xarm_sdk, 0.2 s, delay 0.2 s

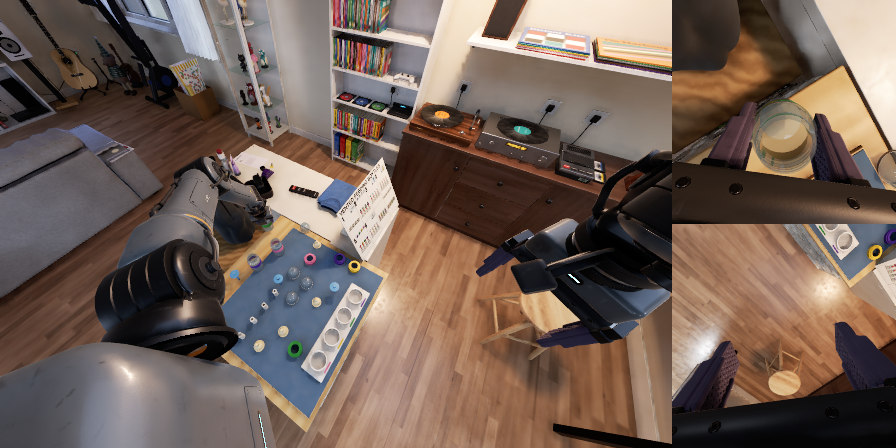R 461 47 1424, 0 0 -100, 0 100 0, 94. L 153 811 850, 5 33 -94, 99 -15 0, 52. Base. Camera 191 66 1738, 25 53 -81, 91 -42 0
right.set_servo_cartesian([460.8, 47.1, 1424.3, 180.0, 0.0, -180.0])
right.set_gripper_position(850)
left.set_servo_cartesian([153.3, 811.2, 850.2, 180.0, -19.8, 81.2])
left.set_gripper_position(472)
base.move(0.0, 0.0, 0.0)

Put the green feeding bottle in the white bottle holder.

right.set_servo_cartesian([460.8, 47.2, 1424.4, 180.0, 0.0, -180.0])
left.set_servo_cartesian([167.8, 765.7, 915.0, 179.9, -18.9, 81.2])
left.set_gripper_position(398)
base.move(0.0, -0.2, 0.0)
